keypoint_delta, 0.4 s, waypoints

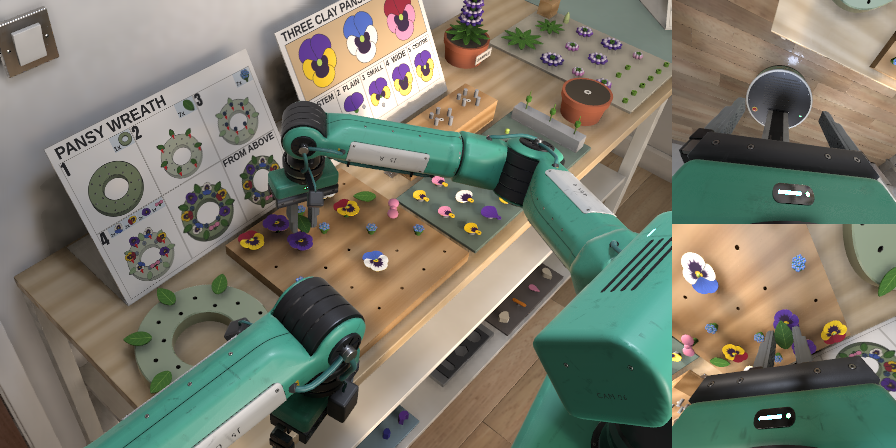R -20 926 894, 0 100 0, -92 0 -40, 25. L 9 787 420, 1 100 -1, 53 0 85, 110. Base. Camera 1019, 3 72 69, 100 -4 0

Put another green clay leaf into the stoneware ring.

R466501421465499500536499497 L500500500 B500500500
